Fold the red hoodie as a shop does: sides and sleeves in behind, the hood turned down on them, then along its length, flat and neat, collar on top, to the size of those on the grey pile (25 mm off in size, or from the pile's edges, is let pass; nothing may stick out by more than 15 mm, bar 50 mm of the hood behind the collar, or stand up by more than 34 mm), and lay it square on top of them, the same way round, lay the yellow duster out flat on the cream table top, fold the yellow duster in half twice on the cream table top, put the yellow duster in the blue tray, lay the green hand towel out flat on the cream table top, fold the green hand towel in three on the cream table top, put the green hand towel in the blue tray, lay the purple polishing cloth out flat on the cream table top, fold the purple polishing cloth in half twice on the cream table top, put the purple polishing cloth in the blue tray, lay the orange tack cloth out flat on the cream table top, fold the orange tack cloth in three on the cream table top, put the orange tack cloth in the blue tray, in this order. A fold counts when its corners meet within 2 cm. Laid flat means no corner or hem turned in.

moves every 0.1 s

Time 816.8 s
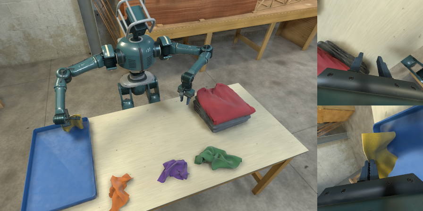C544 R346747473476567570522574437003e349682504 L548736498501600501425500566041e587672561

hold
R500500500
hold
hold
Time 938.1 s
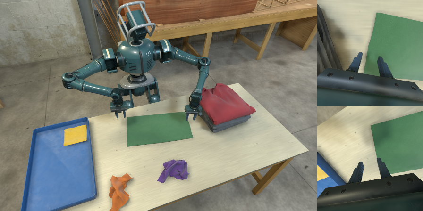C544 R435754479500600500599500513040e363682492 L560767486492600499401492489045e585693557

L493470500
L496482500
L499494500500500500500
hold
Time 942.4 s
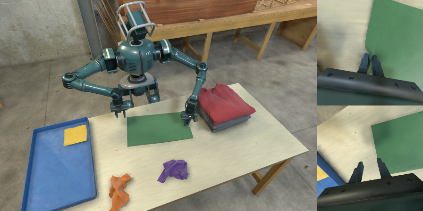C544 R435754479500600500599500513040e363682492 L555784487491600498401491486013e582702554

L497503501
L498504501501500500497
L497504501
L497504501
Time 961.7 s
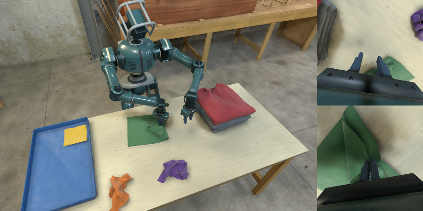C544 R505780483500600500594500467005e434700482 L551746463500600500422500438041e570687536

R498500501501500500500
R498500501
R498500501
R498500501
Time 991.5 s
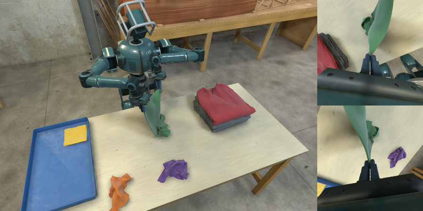C544 R479711454522598499588480458004e397670479 L504710505515597483411520542006e567663538

R494475500498511497500 L513476489498511496500
R493475499498511496500 L514476488498511496500e504486511
R493476499497511496500 L514476488497511496500e503479515
R494475500497511496500 L513476489497511496500
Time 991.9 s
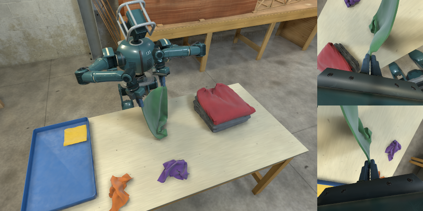C544 R476700454527596491578473444004e392665481 L510699500517596477421527555005e569656543

R494475499498511496500 L512475488497511496500
R494475495498511497500 L511475481497512496500
R493474492497511497500 L508476476497511497500
R493474491496512497500 L507476474497511497500
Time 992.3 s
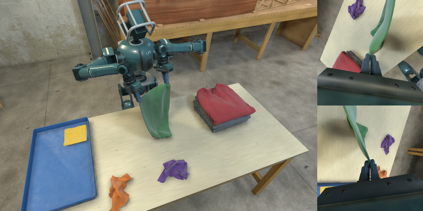C544 R473689452530594482566467433004e389661483 L515688493517594470433533567005e569653545

R492474491496512497500 L506475474496511497500
R492475491496511498500 L506475474496511497500e494491499
R492475491496511498500 L506474473496512497500
R492475491496511497500 L507475473496512497500
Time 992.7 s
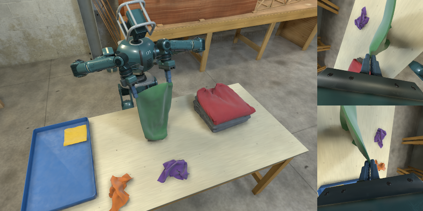C544 R470677448529591471552460424004e388656485 L518677481516591462448540575005e567650545

R492477490497511497500 L507477474496511497500
R493482486496509498500 L504482471495509497500
R494487481496508498500 L501487466495508498500
R495489478496508498500 L500489464496508498500
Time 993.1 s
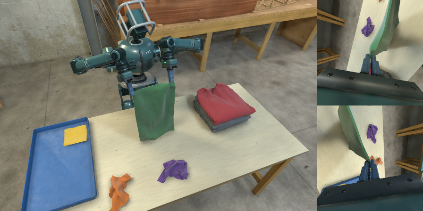C544 R467669442528588462539454420004e388653486 L520669468513588455461547579005e563649541

R495490478495508498500 L501488463495507498500
R494489479495507499500 L500488464495507498500
R494489480496506499500 L499489468496507499500
R497494487497504499500 L499493480497505499500
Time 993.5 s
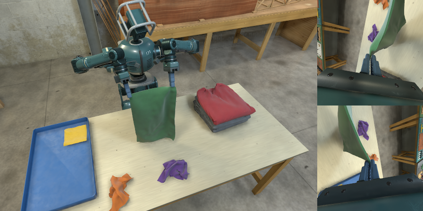C544 R465665433525585455530449420004e390651486 L520664454510586449470551580005e555649536

R499498496 L500498493
hold
hold
hold
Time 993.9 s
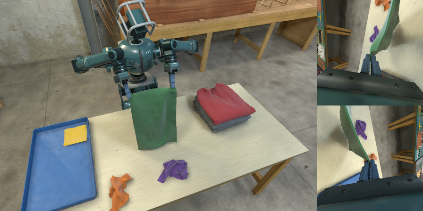C544 R464664431525584453527447420004e390651486 L520663450510584447473553580005e555649535

hold
hold
hold
hold
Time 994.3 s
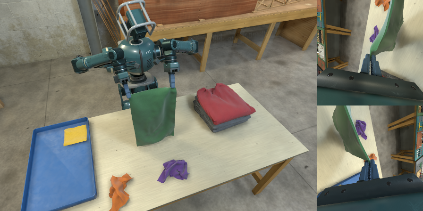C544 R464664431525584453527447420004e390651486 L520663450509584447473553580005e555649535

hold
hold
hold
hold
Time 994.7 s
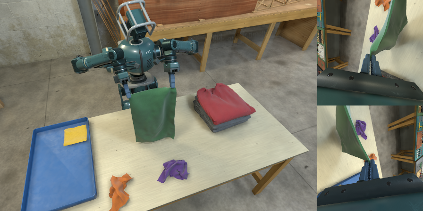C544 R464664431525584453527447420004e390651486 L520663450509584447473553580005e555649535

hold
hold
hold
hold
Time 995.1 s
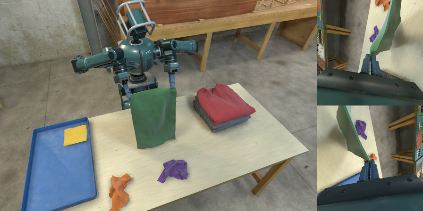C544 R464664431525584453527447420004e390651486 L520663450509584447473553580005e555649535

hold
hold
hold
hold
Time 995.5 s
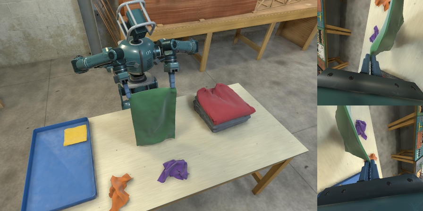C544 R464664431525584453527447420004e390651486 L520663450509584447473553580005e555649535

hold
hold
hold
hold
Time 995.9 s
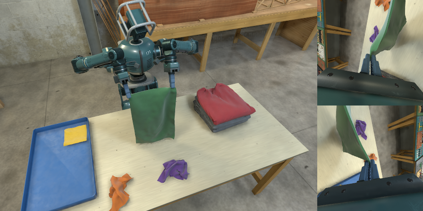C544 R464664431525584453527447420004e390651486 L520663450509584447473553580005e555649535

hold
hold
hold
hold
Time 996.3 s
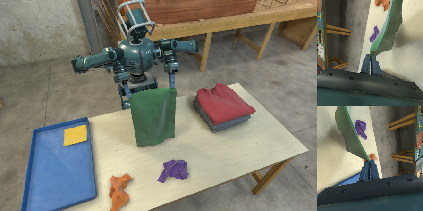C544 R464664431525584453527447420004e390651486 L520663450509584447473553580005e555649535

hold
hold
hold
hold
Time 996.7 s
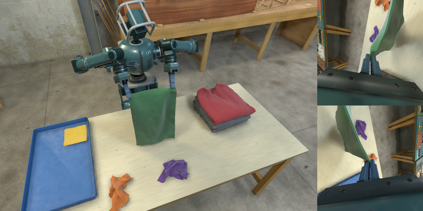C544 R464664431525584453527447420004e390651486 L520663450509584447473553580005e555649535

hold
hold
hold
hold
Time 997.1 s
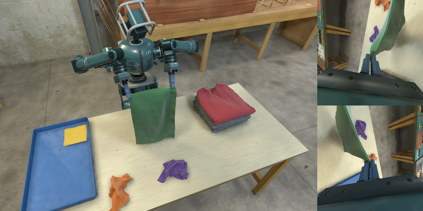C544 R464664431525584453527447420004e390651486 L520663450509584447473553580005e555649535

hold
hold
hold
hold
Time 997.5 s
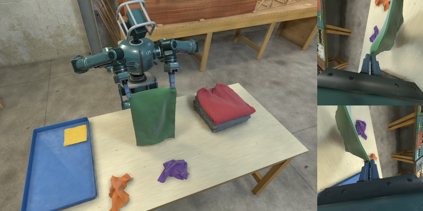C544 R464664431525584453527447420004e390651486 L520663450509584447473553580005e555649535

hold
hold
hold
R508503497 L508504496
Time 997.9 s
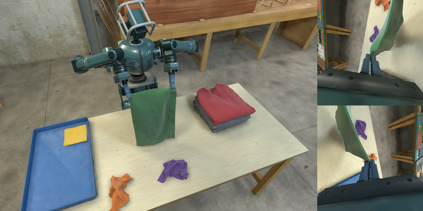C544 R464664431525584453527447420004e390651486 L520663450509584447473553580005e555649535

R516506494 L516508493499500500500
R520508492499500500500 L520510491
R519509493499500499500 L518510493499500501500
R512515499500500499500 L512514499
